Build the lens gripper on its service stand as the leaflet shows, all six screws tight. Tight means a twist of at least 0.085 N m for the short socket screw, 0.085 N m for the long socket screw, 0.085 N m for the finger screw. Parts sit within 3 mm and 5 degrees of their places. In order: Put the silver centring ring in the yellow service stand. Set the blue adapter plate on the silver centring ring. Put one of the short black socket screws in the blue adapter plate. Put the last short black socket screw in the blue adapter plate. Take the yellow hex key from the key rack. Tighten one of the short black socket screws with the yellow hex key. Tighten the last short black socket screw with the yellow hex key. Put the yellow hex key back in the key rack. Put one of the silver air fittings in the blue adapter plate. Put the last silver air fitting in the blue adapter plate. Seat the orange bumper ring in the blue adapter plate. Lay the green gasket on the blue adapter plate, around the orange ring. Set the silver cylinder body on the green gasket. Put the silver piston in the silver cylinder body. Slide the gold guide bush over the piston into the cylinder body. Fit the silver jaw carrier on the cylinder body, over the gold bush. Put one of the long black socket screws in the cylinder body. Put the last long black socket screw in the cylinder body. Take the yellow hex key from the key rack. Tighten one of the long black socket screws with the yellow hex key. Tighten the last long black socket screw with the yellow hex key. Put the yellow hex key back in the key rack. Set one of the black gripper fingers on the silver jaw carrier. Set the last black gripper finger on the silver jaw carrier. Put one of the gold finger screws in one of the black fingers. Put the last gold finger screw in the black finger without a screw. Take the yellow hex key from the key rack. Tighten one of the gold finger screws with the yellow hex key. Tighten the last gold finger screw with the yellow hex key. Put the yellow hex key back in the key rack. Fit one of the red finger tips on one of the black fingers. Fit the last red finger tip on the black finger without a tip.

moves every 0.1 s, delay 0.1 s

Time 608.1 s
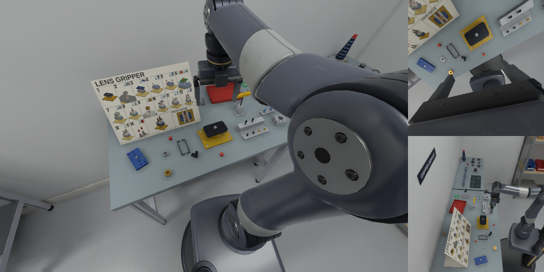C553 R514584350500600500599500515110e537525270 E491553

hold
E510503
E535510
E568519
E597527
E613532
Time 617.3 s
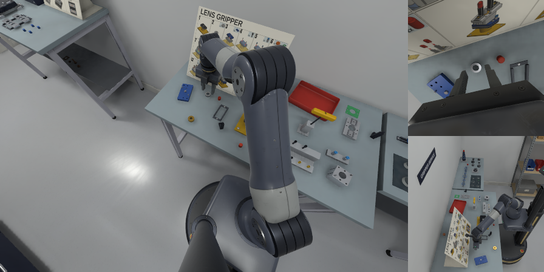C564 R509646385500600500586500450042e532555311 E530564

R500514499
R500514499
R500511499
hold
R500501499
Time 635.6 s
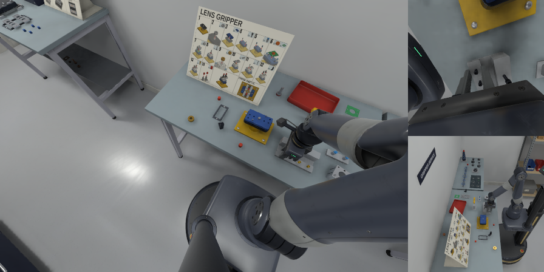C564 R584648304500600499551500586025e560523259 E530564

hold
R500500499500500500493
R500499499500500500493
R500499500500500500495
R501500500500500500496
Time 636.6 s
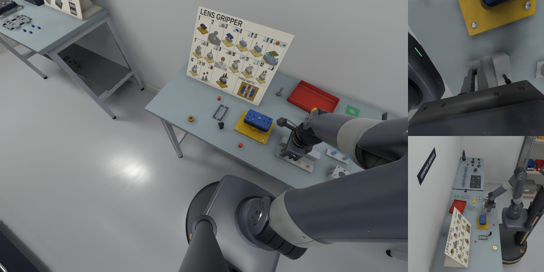C564 R584648304500600499551501586009e560523259 E530564

R495471509500507500500
R491465519500514500500
R486465529500518500500
R483470534500519500500
R481475538500519500500
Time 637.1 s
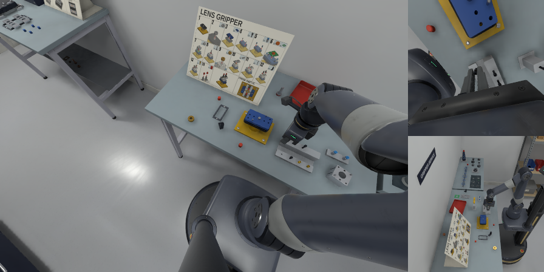C564 R580631314501600499568500573009e555522251 E530564

R480479539500518500500
R482489536501516500500
R486500530501514501500
R492507518500508501500
R497509505
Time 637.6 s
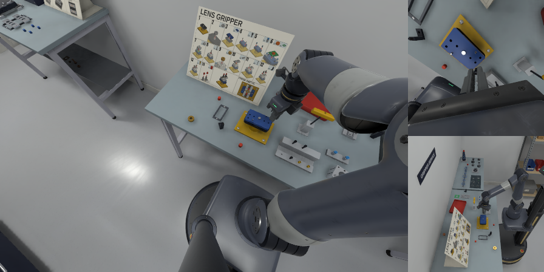C564 R570625332501600499587500549009e556523261 E530564

R500507499501500500500
R500504498
R501502499
hold
hold
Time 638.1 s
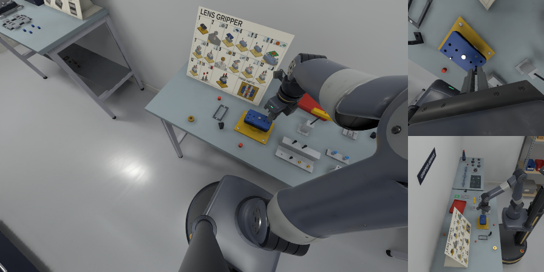C564 R570628333501600499587500549009e556524264 E530564

hold
R500501499
R500503499
R500505499
R501505500
R501505500
R500505499
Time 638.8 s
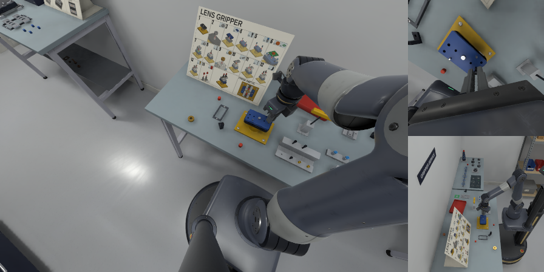C564 R570630333501600499587500549009e556524265 E530564

R500505499
R501506499501500501500
R501506499
R500505499
R500503499
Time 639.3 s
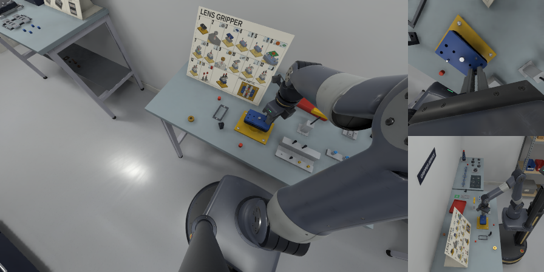C564 R570633333500600500587500549009e557525266 E530564

hold
hold
R500500499500500500515
hold
hold
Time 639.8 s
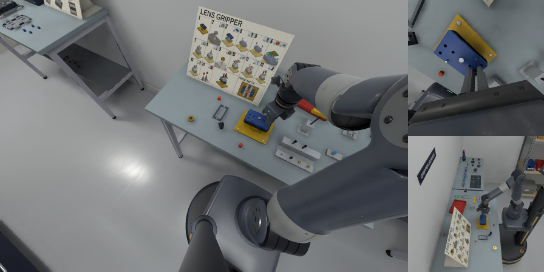C564 R570634333500600500587500549012e557525267 E530564

hold
R500497500
R500489500
R503482496
R512483482
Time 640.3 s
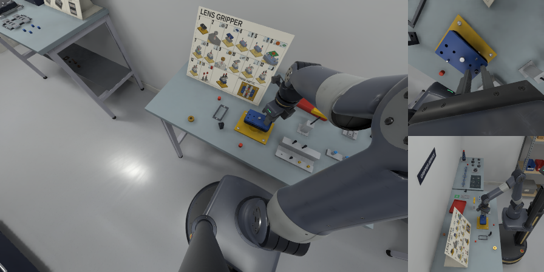C564 R570632333500600500587500549024e556525266 E530564

R522489467
R527499459
R529508457
R529515456
R527518459
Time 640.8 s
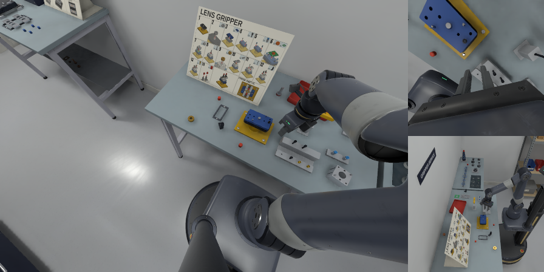C564 R581629316500600500587500549024e555522252 E530564

R523523465
R518526473
R510520485
R503511495
hold
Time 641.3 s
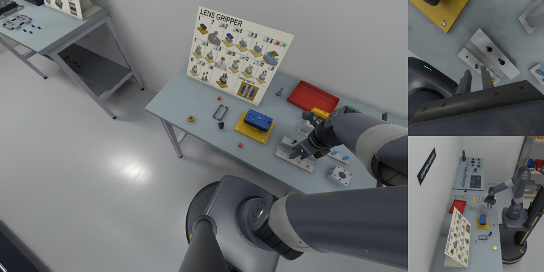C564 R592640300500600500587500549024e557522252 E530564

R500501500
hold
hold
R501508500
R501516499
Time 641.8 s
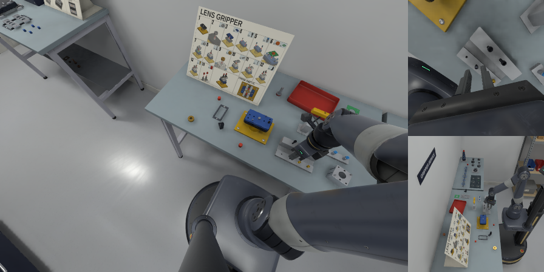C564 R592642300500600500587500549024e558522252 E530564

R501517499
R500513499
hold
R500501500
hold
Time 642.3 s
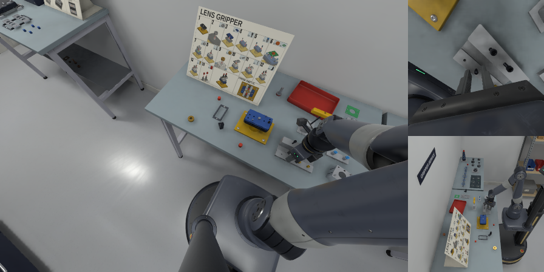C564 R592648300500600500587500549024e562523258 E530564

hold
R500500500500499500493
hold
R500500499500500500500
R500500499500500500493
hold
